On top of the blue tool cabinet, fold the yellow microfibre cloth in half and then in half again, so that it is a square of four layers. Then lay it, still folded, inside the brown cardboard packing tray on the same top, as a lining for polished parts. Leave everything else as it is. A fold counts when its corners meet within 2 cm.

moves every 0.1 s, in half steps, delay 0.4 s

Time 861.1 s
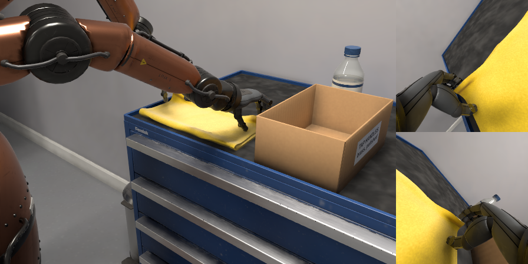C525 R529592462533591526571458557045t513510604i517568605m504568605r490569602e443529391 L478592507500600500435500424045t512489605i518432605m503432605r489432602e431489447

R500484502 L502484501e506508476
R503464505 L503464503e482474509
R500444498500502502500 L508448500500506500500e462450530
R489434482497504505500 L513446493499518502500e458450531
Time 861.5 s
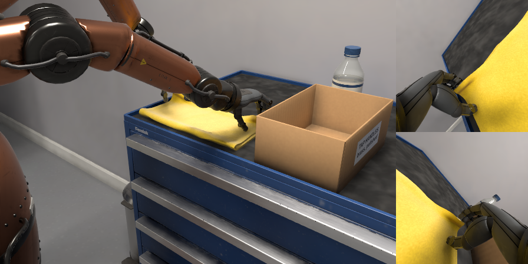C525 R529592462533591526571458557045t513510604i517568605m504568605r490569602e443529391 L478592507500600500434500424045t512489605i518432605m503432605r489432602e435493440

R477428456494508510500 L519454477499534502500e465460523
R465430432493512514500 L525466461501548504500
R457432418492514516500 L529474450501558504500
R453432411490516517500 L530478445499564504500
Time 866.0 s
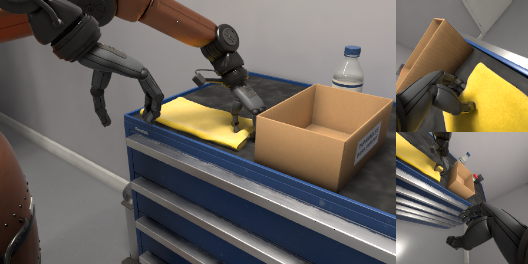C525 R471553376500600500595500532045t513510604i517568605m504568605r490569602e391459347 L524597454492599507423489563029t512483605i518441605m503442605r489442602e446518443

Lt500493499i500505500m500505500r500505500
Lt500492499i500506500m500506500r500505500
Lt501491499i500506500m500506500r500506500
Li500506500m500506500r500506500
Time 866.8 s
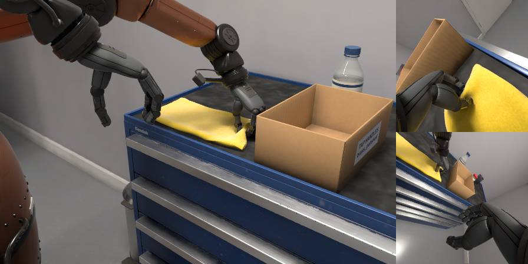C525 R471553376500600500595500532045t513510604i517568605m504568605r490569602e391459347 L524597454492599507423489563008t512474605i518452606m503454606r489454602e446517443

Lt501483496i499507498m500504498
Lt502477493i499509496m501504496
L497490503498498499500t503475492i499510496m501506497
L492472508497498497500
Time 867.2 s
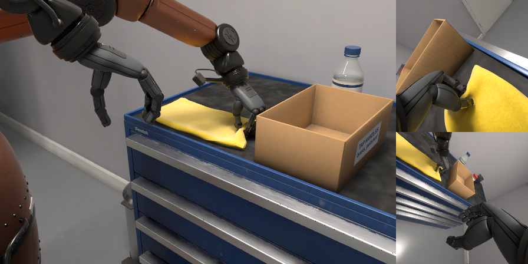C525 R471553376500600500595500532045t513510604i517568605m504568605r490569602e391459347 L524597453492599507423489563006t512476605i518458606m503458606r489461603e446517443

L483452514494500493500
L474436521494500491500i499512495
L466428529491500490500e469430516
L458426537491500488500
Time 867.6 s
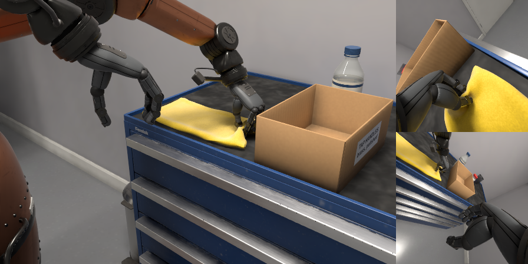C525 R471553376500600500595500532045t513510604i517568605m504568605r490569602e391459347 L523594454493600506422491562003t512472605i518456606m504457606r489462603e445514444

L449432545489500488500t502478492m500507496
L445440551489502488500
L445452551489502490500
L449462545491500490500
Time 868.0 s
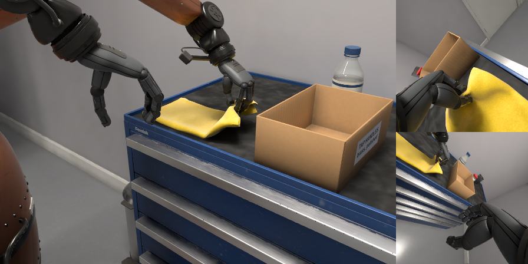C525 R471553376500600500595500532045t513510604i517568605m504568605r490569602e391459347 L516580460501600500422501562002t513471605i519457606m504457606r489462603e438500447

L463474532494500493500
L481488515
hold
hold
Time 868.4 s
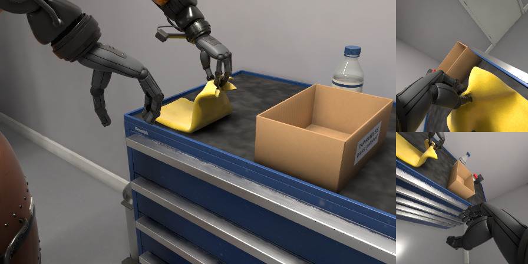C525 R471553376500600500595500532045t513510604i517568605m504568605r490569602e391459347 L505569470510599492423512562002t513471605i519456606m502457606r489462603e428488456

hold
hold
hold
hold
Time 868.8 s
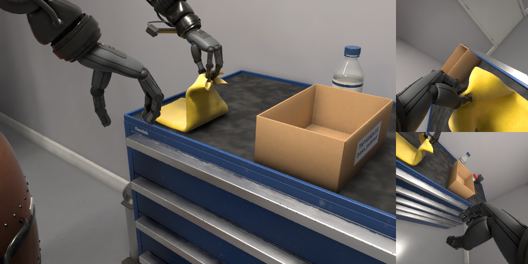C525 R471553376500600500595500532045t513510604i517568605m504568605r490569602e391459347 L503568472511599491423514562002t513471605i519456606m502457606r489462603e426486458

L476508520495504495500
L452518539489510488500e489504540
L437528555486512485500
L433536556486512485500
L435544553486510487500
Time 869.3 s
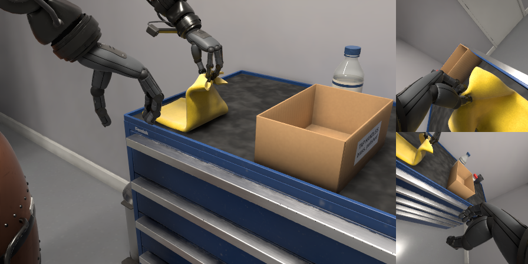C525 R471553375500600500595500532045t513510604i517568605m504568605r490569602e391459347 L501569473511599490424515563002t513471605i519456606m502457606r489462603e426486460

L440550550489508488500
L451554543492506492500
L461552534493502496500
L473542523495500497500
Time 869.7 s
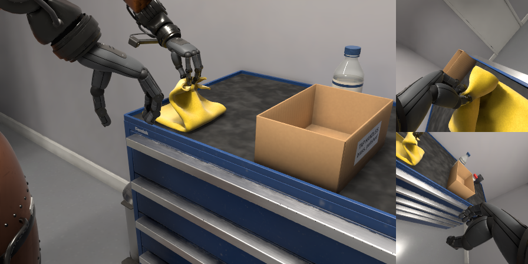C525 R471553376500600500595500532045t513510604i517568605m504568605r490569602e391459347 L487576484521596479432530567001t513470605i519456606m502457606r489462603e423490472

L479532515497500497500
L488518509
hold
L500500500
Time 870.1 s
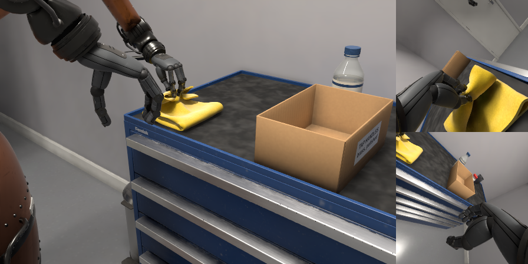C525 R471553376500600500595500532045t513510604i517568605m504568605r490569602e391459347 L479587491525593474435536566001t513470605i519456606m502457606r489462603e423498480

hold
hold
Lt502482493i498510496m501505497r500498500
Lt501496498i499497500m501493500r499491501
Lt500514499i499481500m500479500r498473502
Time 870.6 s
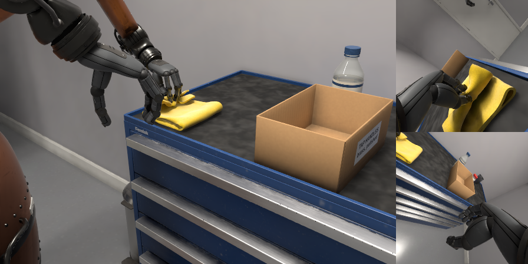C525 R471553376500600500595500532045t513510604i517568605m504568605r490569602e391459347 L477589492526593473435537566001t513470605i519456606m502457606r489462603e424500482

Lt500522500i499477500m501475500r500472501
Lt500524499i498480498m501479499r501478499
Lt500514500i499487499r502490498
Lt500505499r501495498
Lm500499500
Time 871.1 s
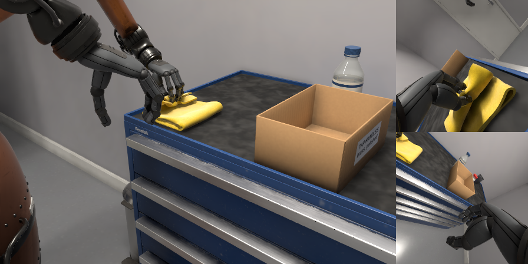C525 R471553376500600500595500532045t513510604i517568605m504568605r490569602e391459347 L477589492526593473435537566026t513479605i518442607m503440606r488441605e424500482

Lt500499500
Lr500499500
L497492503
L490476509
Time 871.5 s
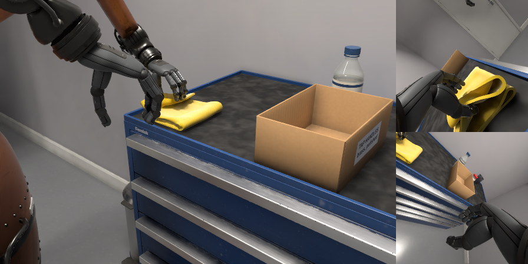C525 R471553376500600500595500532045t513510604i517568605m504568605r490569602e391459347 L477589492526593473435537566051t513492604i517429606m504429605r489430602e424500482

L486460512e486476495
L488446509e483468490
L503438495500498498500e482462484
L529436474498498499500
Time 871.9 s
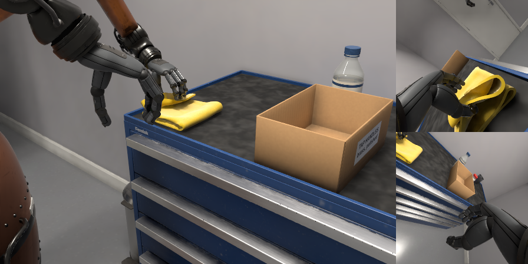C525 R471553376500600500595500532045t513510604i517568605m504568605r490569602e391459347 L476587493526593473435537566050t513492604i517429606m504429605r489429602e423498482

L553444456498498499500
L571458443498496499500
L580474439
L584484438500498498500
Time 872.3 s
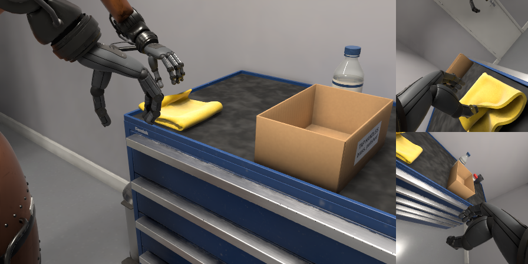C525 R471553376500600500595500532045t513510604i517568605m504568605r490569602e391459347 L478575492527592473435538565050t513492604i517429606m504429605r489429602e419491478

L584490440500498498500
L584492440500498498500e536520464
L586492440500496498500
L586494438
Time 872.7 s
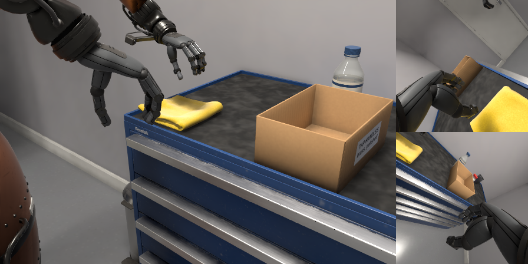C525 R471553376500600500595500532045t513510604i517568605m504568605r490569602e391459347 L497568478528592472434539564050t513492604i517429606m504429605r489429602e422489472

L586494438498498499500
L586492438
L586492440500498498500
L584490440499496496500
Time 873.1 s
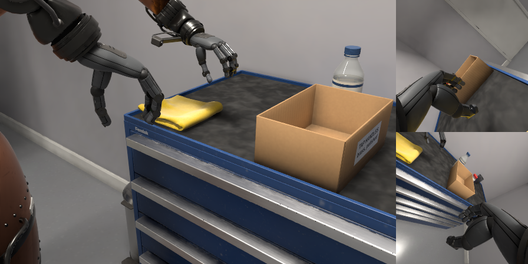C525 R471553376500600500595500532045t513510604i517568605m504568605r490569602e391459347 L513567467529592473433540562050t513492604i517429606m504429605r489429602e430494464

L577498444
L568512450
L554528462500498498500
L532542478
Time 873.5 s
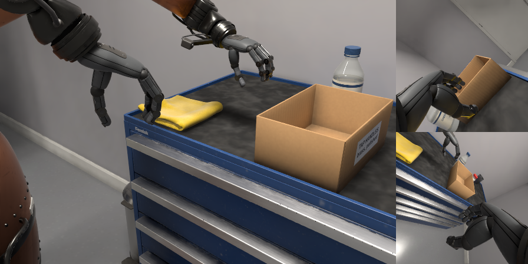C525 R471553376500600500595500532045t513510604i517568605m504568605r490569602e391459347 L532565454530591472432541561050t513492604i517429606m504429605r489429602e438505458

L514546490
L505540497
L503528497
L502512500
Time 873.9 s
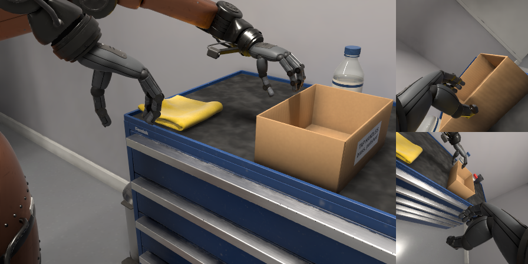C525 R471553376500600500595500532045t513510604i517568605m504568605r490569602e391459347 L544571446531591472432542560050t513492604i517429606m504429605r489429602e444519455

hold
hold
L498500500
hold
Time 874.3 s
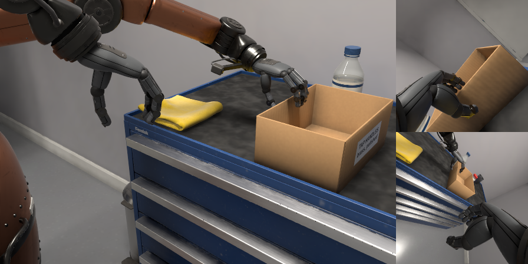C525 R471553376500600500595500532045t513510604i517568605m504568605r490569602e391459347 L545577445532591472432542560050t513492604i517429606m504429605r489429602e445524455

Lt500495500i500504500m500505500r500505500
hold
Lt500495500i500504500m500505500r500505500
Lt500496500i500505500m500505500r500505500
Lt500496500i500505500m500505500r500505500
Lt500496500i500505500m500505500r500505500
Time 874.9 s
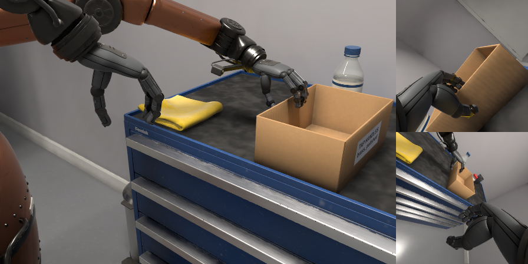C525 R471553376500600500595500532045t513510604i517568605m504568605r490569602e391459347 L545577445532591472432542560046t513490604i517431606m504431605r489431602e445524455

Lt500496500i500506500m500505500r500505500
Lt499496500i500506500m500505500r500505500
Lt499496500i500506500m500505500r500505500
Lt500496500i500506500m500505500r500505500
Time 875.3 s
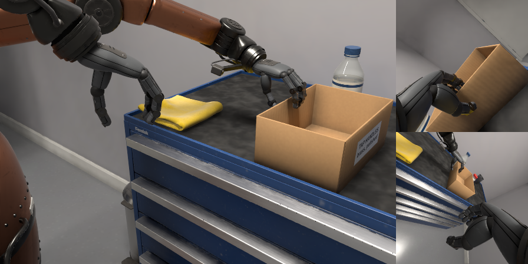C525 R471553376500600500595500532045t513510604i517568605m504568605r490569602e391459347 L545577445532591472432542560035t513485604i517436606m504438605r489437602e445524455

Lt500496500i500506500m500505500r500505500
Lt500495500i500506500m500505500r500505500
Lt500495500i500507500m500505500r500505500
Lt500495500i500507500m500505500r500505500
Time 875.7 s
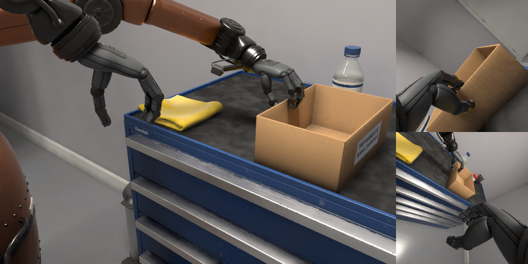C525 R471553376500600500595500532045t513510604i517568605m504568605r490569602e391459347 L545577445532591472432542560025t512480605i517443606m504444605r489443602e445524455

Lt500495500i500507500m500505500r500505500
Lt500495500i500503499m500505500r500506500
Lt500495500i500501499m500506500r500506500
Lt500499500i500502499m500502500r500507500
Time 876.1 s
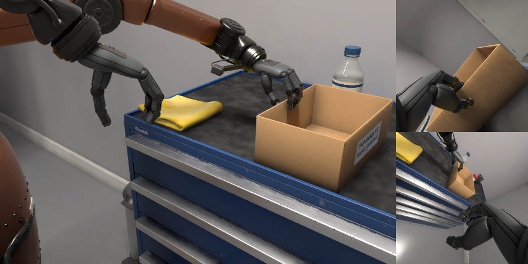C525 R471553376500600500595500532045t513510604i517568605m504568605r490569602e391459347 L545577445532591472432542560011t513475605i517451606m504450605r489450602e445524455

Lt501491497i500508498m500501499r500502499
Lt502482493i499513496m500503497r501505498
Lt503475488i499516493m500505496r501506497
Lt503476489r501505498
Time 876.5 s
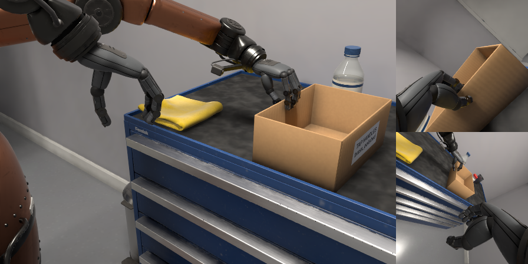C525 R471553376500600500595500532045t513510604i517568605m504568605r490569602e391459347 L544577445532591472432542560004t513471605i517455605m504456606r489455603e445524455

Lt503475489i499516493m500505498
Lt503477489
hold
hold
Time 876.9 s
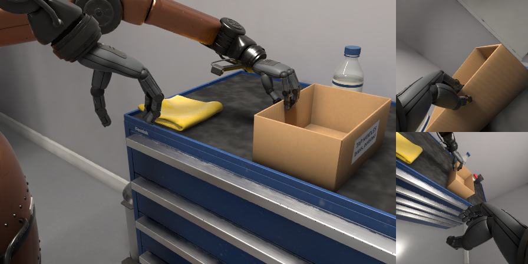C525 R471553376500600500595500532045t513510604i517568605m504568605r490569602e391459347 L544577445531591472432542560000t513469604i516458605m503457604r489457602e445524455

L495498503
L483496514500504500500
L470496528500506500500e496478509
L462498538500508500500
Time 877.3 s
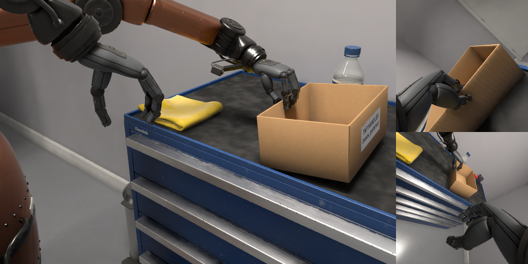C525 R471553376500600500595500532045t513510604i517568605m504568605r490569602e391459347 L544577445531591472432542560000t513470604i519458605m503458604r490458602e445524455

L455496544500508498500
L448498550498506499500
L445498551498504500500
L443500553
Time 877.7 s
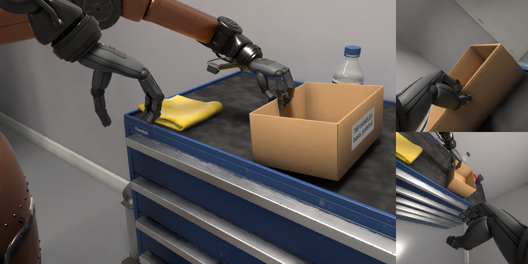C525 R471553376500600500595500532045t513510604i517568605m504568605r490569602e391459347 L540577449530591471434542562000t514470604i519458605m503458604r490458602e444520457

L446500550500502500500
L453498543
L460498537
L466498529
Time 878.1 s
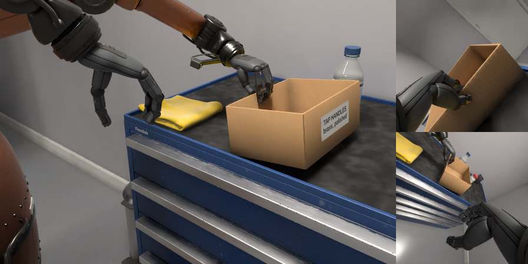C525 R471553376500600500595500532045t513510604i517568605m504568605r490569602e391459347 L529577460529591470436542564000t514470604i519458605m503458604r490458602e440512464

L476500520t501476489i497516492r500502499
L488498511
hold
hold
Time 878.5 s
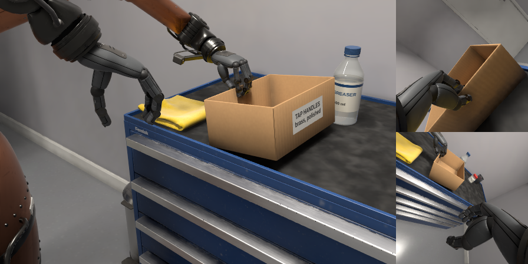C525 R471553376500600500595500532045t513510604i517568605m504568605r490569602e391459347 L519577468529591470437542565000t514470604i519458605m503458604r490458602e436507468

hold
hold
hold
hold
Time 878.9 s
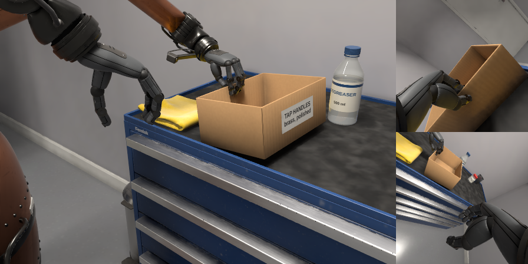C525 R471553376500600500595500532045t513510604i517568605m504568605r490569602e391459347 L517577471529591470437542565000t513470604i518458605m503458604r489458602e435506469

hold
L503496495505500503500
L504496493510500508500
L506496492511500512500
L507498494511500510500
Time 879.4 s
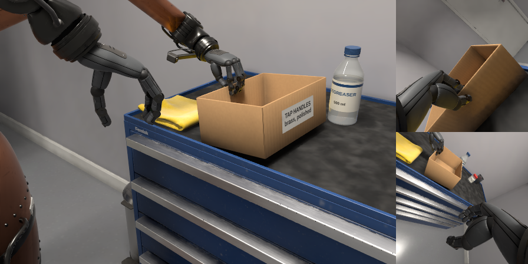C525 R471553376500600500595500532045t513510604i517568605m504568605r490569602e391459347 L517577470529591470437542565000t513470604i518458605m503458604r489458602e435507469

hold
L500498498502500501500
Li498517491
L500498500
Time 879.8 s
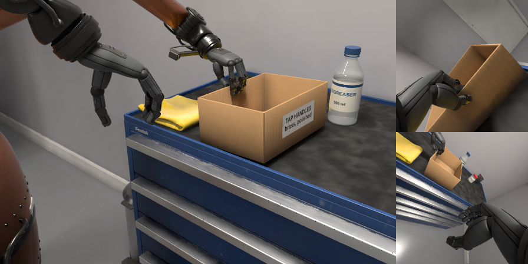C525 R471553376500600500595500532045t513510604i517568605m504568605r490569602e391459347 L518577469523594476434533568000t513470604i518458605m503458604r489458602e436506465

hold
Lt501482493i499513495m501503499r500501500
Lt500494498i500505498m500501499
Lt500501500i500499500m500499500r500499500
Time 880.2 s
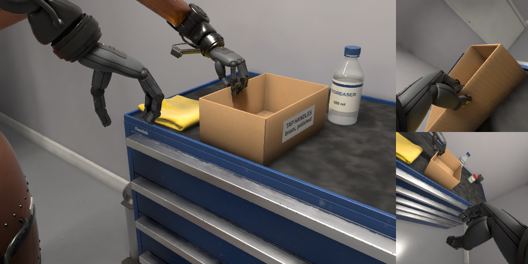C525 R471553376500600500595500532045t513510604i517568605m504568605r490569602e391459347 L518577469521595478434531568000t513470604i517458605m503458604r489458602e437505465

Lt500503500i500497500m499497500r500497500
Lt500504500i500495500m500495500r500496500
Lt500516500i500482500m500484500r500483500
Lt500518500i500481500m500481501r500480500
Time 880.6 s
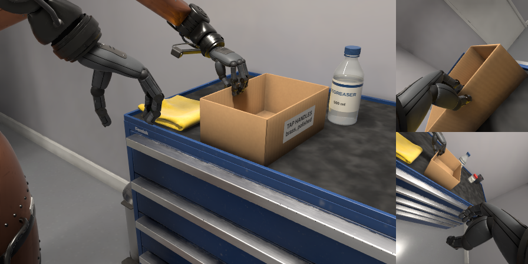C525 R471553376500600500595500532045t513510604i517568605m504568605r490569602e391459347 L518577469521595478434531568001t513471604i518458605m503457604r489457603e437505465

Lt500512500i500482500m500484501
Lt500504500i500491500m500491501r501491499
hold
hold
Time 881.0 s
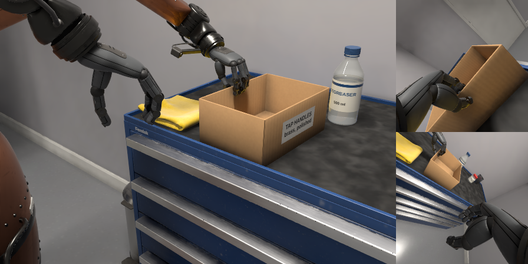C525 R471553376500600500595500532045t513510604i517568605m504568605r490569602e391459347 L518577469522595478434531568020t513480605i518447606m503447604r489447603e437505465

Lr500499500
L498496500
L498480500
L496462501e494480491
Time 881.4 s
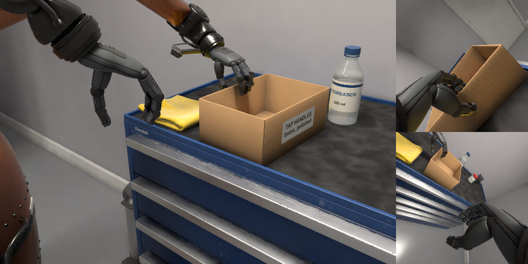C525 R471553376500600500595500532045t513510604i517568605m504568605r490569602e391459347 L518577469522595478434531568040t513487605i518435606m503435606r490434602e437505465

L491448506e487470491
L482444513500500502500e483466496
L464462531503498505500
L444488549506496507500
L432502558508496506500
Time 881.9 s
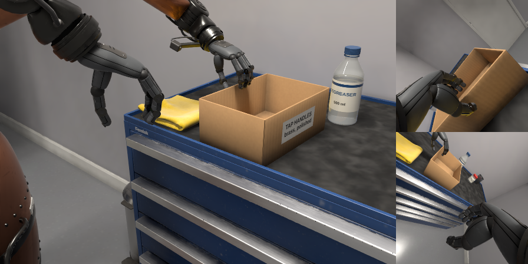C525 R471553376500600500595500532045t513510604i517568605m504568605r490569602e391459347 L517570470522595478434531568040t513487605i518435606m503435606r489434602e435501464

L427510561508496508500
L427516563508496508500
L429522563508496508500
L432532558508496508500
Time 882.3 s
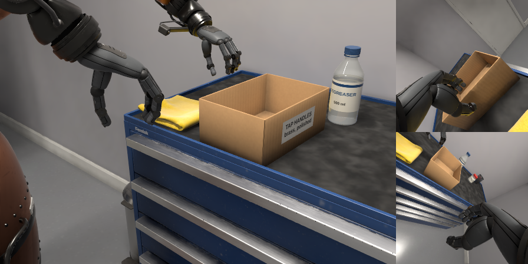C525 R471553376500600500595500532045t513510604i517568605m504568605r490569602e391459347 L507565479518597482431526568040t513487605i518435606m503435606r489434602e429494466

L439540552506496509500e494504516
L449540545506496507500e501510514
L457540542506496507500
L463536534505498505500
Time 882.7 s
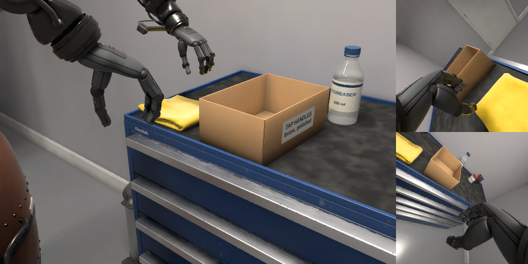C525 R471553376500600500595500532045t513510604i517568605m504568605r490569602e391459347 L491571492513598488428518567040t513487605i518435606m503435606r489434602e424490471

L469530526503498503500
L483516514
L495506505
hold
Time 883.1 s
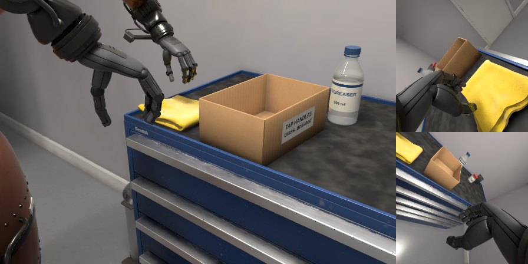C525 R471553376500600500595500532045t513510604i517568605m504568605r490569602e391459347 L481579501509599492425512565040t513487605i518435606m503435606r489434602e424493474

hold
L493506504497500495500
L486516510489500488500
L481524513486500483500
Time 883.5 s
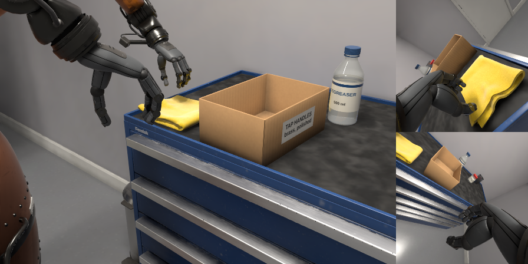C525 R471553376500600500595500532045t513510604i517568605m504568605r490569602e391459347 L479582503508599493425511565040t513487605i518435606m503435606r489434602e424494475

L481528513483500482500
L482528511484500483500
L484528510486500485500
L491528506491500490500
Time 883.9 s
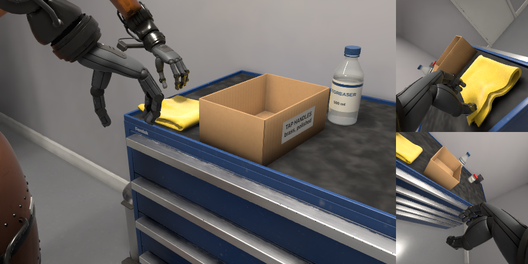C525 R471553376500600500595500532045t513510604i517568605m504568605r490569602e391459347 L476585504516598487426520564040t513487605i518435606m503435606r489434602e423496480

L498530500496500493500
L501524498
L501518498
hold
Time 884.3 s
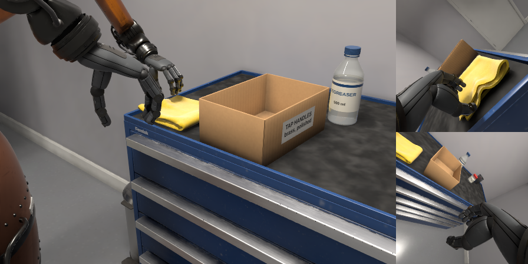C525 R471553376500600500595500532045t513510604i517568605m504568605r490569602e391459347 L474591506526594477429534561040t513487605i518435606m503435606r489434602e422503487

hold
hold
L500498498t500495500i500506500m501506500r500505500
L501498498
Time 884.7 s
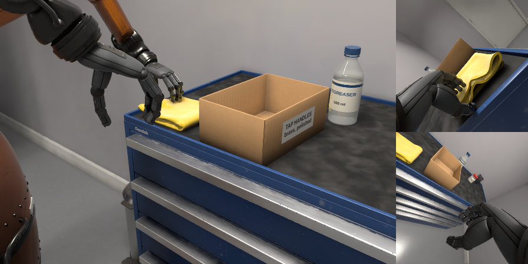C525 R471553376500600500595500532045t513510604i517568605m504568605r490569602e391459347 L474595506527593477430536561040t513487605i518435606m503435606r489434602e422506488

L503496495t500495500i500506500m500506500r500505500
L503494495t500495500i500506500m500506500r500505500
L503492497t500496500i500506500m500506500r500505500
L501492498t500495500i500506500m500506500r500505500
Lt500495500i500506500m500506500r500505500
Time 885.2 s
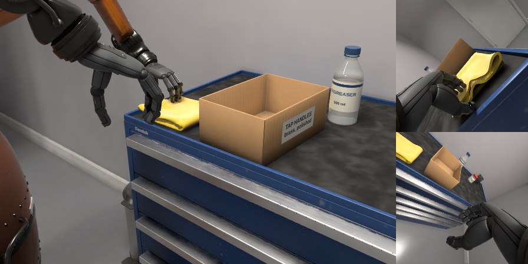C525 R471553376500600500595500532045t513510604i517568605m504568605r490569602e391459347 L474595505527593477429536561032t513484605i517440606m504440606r489438602e422506488

L500496498t500495500i500506500m500506500r500505500
L500496500t500495500i500507500m500506500r500505500
L500496500t500495500i500507500m500506500r500505500
Lt500495500i500507500m500506500r500505500
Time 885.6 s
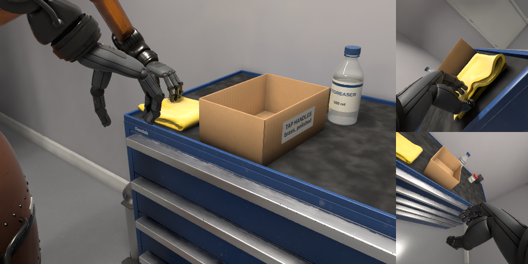C525 R471553376500600500595500532045t513510604i517568605m504568605r490569602e391459347 L475593505527593477429536561020t513479605i517446606m503446606r490444602e422505488

Lt500494500i500507499m500506500r500505500
Lt500494500i500508498m500507499r500505500
Lt500493499m500507499r500505500
Lt500495499i500504499m500503499r500508500
